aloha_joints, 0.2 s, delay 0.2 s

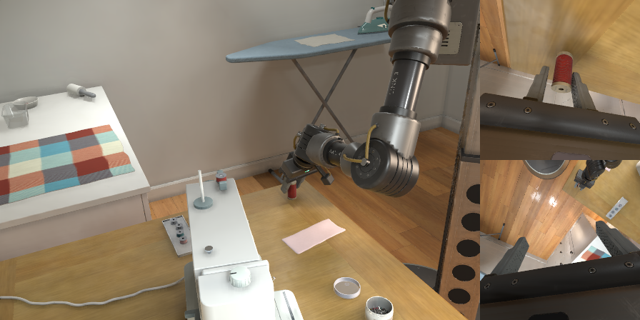R joints 155 -10 -110 85 -58 66 -167, 381 69 1414, 0 0 -100, 0 100 0, 110. L joints 1 38 -39 113 -34 -51 51, 380 199 795, 40 -28 -87, 57 82 0, 36. Torso joints 860. Camera 32 1299 1467, 37 -81 -45, -92 -38 -7
[0.019, 0.664, -0.678, 1.971, -0.595, -0.898, 0.897, 0.33, 2.711, -0.171, -1.926, 1.488, -1.006, 1.159, -2.910, 1.00, 0.860]

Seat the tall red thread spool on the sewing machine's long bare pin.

[0.017, 0.661, -0.679, 1.961, -0.583, -0.893, 0.884, 0.19, 2.711, -0.171, -1.926, 1.488, -1.006, 1.158, -2.911, 1.00, 0.860]
